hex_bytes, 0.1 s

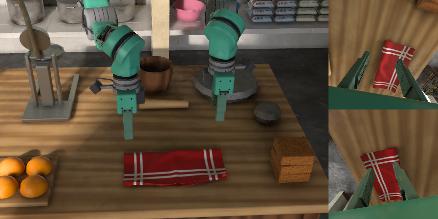R -90 698 925, 1 100 -9, -7 9 99, 43. L 148 674 991, 0 100 0, 7 0 -100, 60. Base. Camera 807, 0 56 83, 100 0 0

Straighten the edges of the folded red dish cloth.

80685F7B37E27FF80184F8027FB8018008008006C8800800800
